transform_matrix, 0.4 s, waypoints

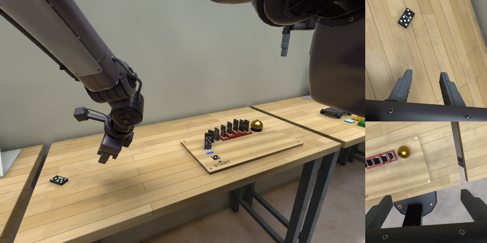R 481 -173 337, 0 0 -100, 0 -100 0, 110. L 379 515 90, 49 42 -76, 87 -23 44, 44. Base. Camera -148 397 379, 91 -19 -38, -22 -98 -2
right matrix: 1.000 0.000 -0.002 0.481 0.000 -1.000 -0.001 -0.173 -0.002 0.001 -1.000 0.337; gripper: 0.110
left matrix: -0.009 0.870 0.493 0.379 0.879 -0.228 0.418 0.515 0.476 0.437 -0.763 0.090; gripper: 0.044
base: 0.000 0.000 0.000

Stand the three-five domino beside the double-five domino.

right matrix: 1.000 0.000 -0.002 0.481 0.000 -1.000 -0.001 -0.174 -0.002 0.001 -1.000 0.337
left matrix: 0.309 0.855 0.417 0.384 0.670 -0.507 0.542 0.607 0.675 0.112 -0.729 0.072
base: 0.000 0.000 -0.001
